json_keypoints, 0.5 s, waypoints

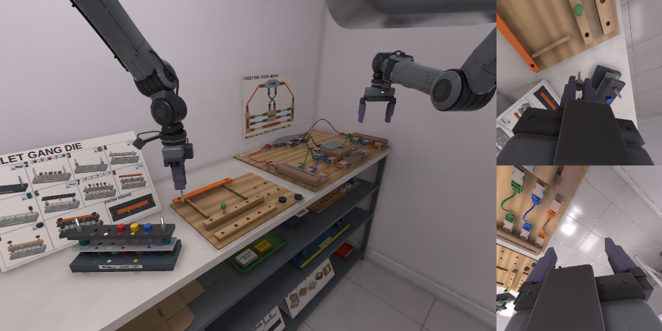R 590 -188 258, 0 0 -100, 0 -100 0, 94. L 191 487 168, 0 0 -100, -98 -19 0, 16. Base. Camera -407 239 490, 91 8 -40, 8 -100 -2
{"right": {"points": [589.8, -188.0, 378.5, 589.8, -130.9, 258.5, 589.8, -244.9, 258.4]}, "left": {"points": [191.1, 486.6, 288.4, 173.2, 483.1, 168.4, 208.9, 490.1, 168.4]}, "base": [0.0, 0.0, 0.000]}

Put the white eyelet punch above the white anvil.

{"right": {"points": [589.9, -187.9, 378.5, 589.9, -130.9, 258.5, 589.9, -244.9, 258.5]}, "left": {"points": [101.2, 628.2, 297.4, 91.3, 626.4, 177.4, 111.4, 630.3, 177.4]}, "base": [-0.1, 0.1, 0.000]}
